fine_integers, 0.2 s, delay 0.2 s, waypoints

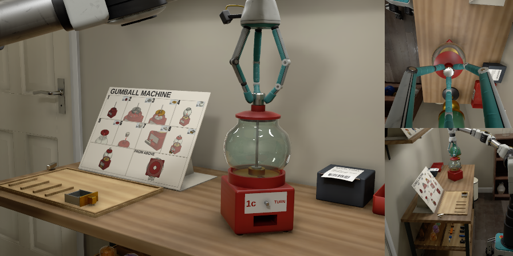R 638 -502 281, 0 0 -100, 94 -35 0, 26, tips 0 -20 200, 17 10 200, -17 10 200. Base. Camera -155 -1017 359, 74 65 -15, 66 -75 0
63768,-50189,28144,25831,17859,-51,2623,0,-1957,19970,1662,988,19966,-1717,954,19986,0,0,0

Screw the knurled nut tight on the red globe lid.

63805,-50242,28124,27427,15337,-73,848,0,-1101,19606,418,209,19490,-341,220,19445,-1,39,1
